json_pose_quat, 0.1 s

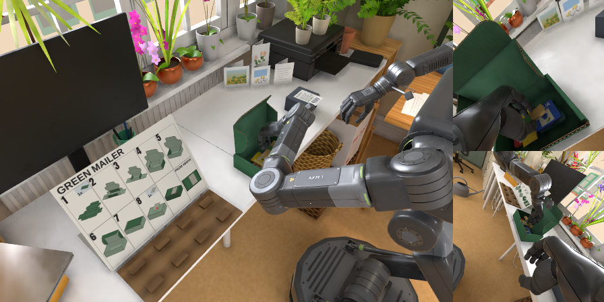R 296 -245 877, 11 13 -99, 64 75 17, 31, tips 15 24 124, 21 70 126, 4 70 125, -13 71 122, -28 72 109. L 491 5 812, 0 0 -100, -100 2 0, 13, tips 16 -31 124, 21 -60 126, 4 -58 125, -13 -56 121, -27 -55 109. Base. Camera 52 760 1609, 48 -54 -69, -76 -65 -2
{"right": {"position": [0.296, -0.245, 0.877], "rotation": [0.029, 0.342, 0.936, 0.080], "gripper": 0.031, "thumb": [0.015, 0.024, 0.124], "index": [0.021, 0.070, 0.126], "middle": [0.004, 0.070, 0.125], "ring": [-0.013, 0.071, 0.122], "little": [-0.028, 0.072, 0.109]}, "left": {"position": [0.491, 0.005, 0.812], "rotation": [0.000, -0.700, 0.714, 0.003], "gripper": 0.013, "thumb": [0.016, -0.031, 0.124], "index": [0.021, -0.060, 0.126], "middle": [0.004, -0.058, 0.125], "ring": [-0.013, -0.056, 0.121], "little": [-0.027, -0.055, 0.109]}, "base": [0.000, 0.000, 0.000]}

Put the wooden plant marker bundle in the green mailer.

{"right": {"rotation": [0.030, 0.342, 0.936, 0.080], "thumb": [0.015, 0.025, 0.124], "little": [-0.028, 0.073, 0.109]}, "left": {"position": [0.500, 0.004, 0.788], "rotation": [0.000, -0.700, 0.714, -0.002], "gripper": 0.000, "thumb": [0.016, -0.046, 0.119], "index": [0.021, -0.050, 0.123], "middle": [0.004, -0.056, 0.124], "ring": [-0.012, -0.053, 0.120], "little": [-0.027, -0.056, 0.109]}}
